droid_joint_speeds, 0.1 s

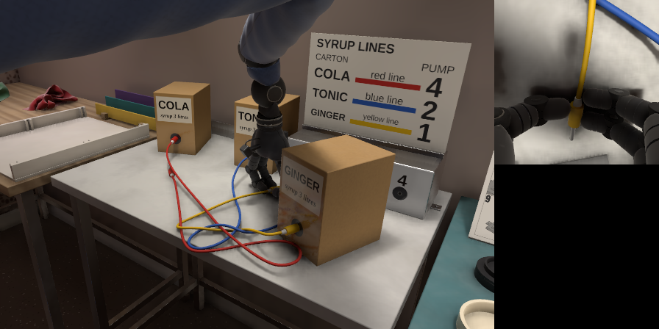R joints 105 13 -117 90 -65 9 74, 835 27 852, 10 0 -99, -4 100 0, 12, tips 0 -18 158, 15 16 159, -15 16 161. Torso joints 630. Base. Camera 312 -643 1295, 51 76 -40, 84 -55 2

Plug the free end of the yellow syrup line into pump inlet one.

[0.00, 0.00, 0.00, 0.00, 0.00, 0.00, 0.00, 0.91, 0.000, 0.000, 0.000, 0.000, -0.019, -0.007, 0.000, 0.000, 0.000, 0.000, 0.000, 0.000, 0.00]
